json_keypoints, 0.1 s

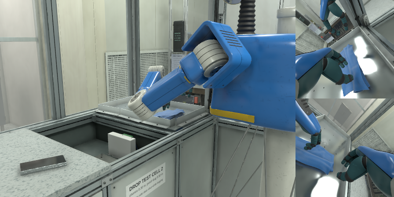R 465 -264 119, 5 -1 -100, 98 -21 5, 30, tips 15 24 125, 21 69 126, 4 69 126. L 498 -104 69, -3 4 -100, -31 95 4, 36, tips 15 -21 124, 21 -72 125, 4 -73 125. Base. Camera -297 1019 418, 62 -75 -21, -77 -63 -1
{"right": {"points": [458.9, -262.8, 238.6, 440.7, -258.8, 117.4, 489.7, -269.4, 120.1], "thumb": [14.8, 24.1, 124.7], "index": [21.2, 69.4, 125.6], "middle": [4.3, 69.1, 125.7]}, "left": {"points": [501.8, -108.4, 188.7, 489.5, -77.0, 70.1, 506.9, -130.7, 67.5], "thumb": [15.4, -21.0, 124.3], "index": [20.8, -72.5, 125.4], "middle": [3.9, -72.6, 125.2]}, "base": [0.0, 0.0, 0.000]}

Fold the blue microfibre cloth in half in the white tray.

{"right": {"points": [459.1, -262.7, 238.4, 440.9, -258.7, 117.3, 489.6, -269.2, 119.9], "thumb": [15.0, 23.6, 124.8], "index": [21.2, 69.2, 125.6], "middle": [4.3, 68.9, 125.6]}, "left": {"points": [498.6, -109.5, 190.8, 491.9, -80.9, 71.1, 501.4, -136.4, 70.6], "thumb": [15.4, -21.2, 124.3], "index": [20.9, -72.5, 125.1], "middle": [3.8, -73.3, 125.4]}, "base": [0.0, -0.1, 0.000]}
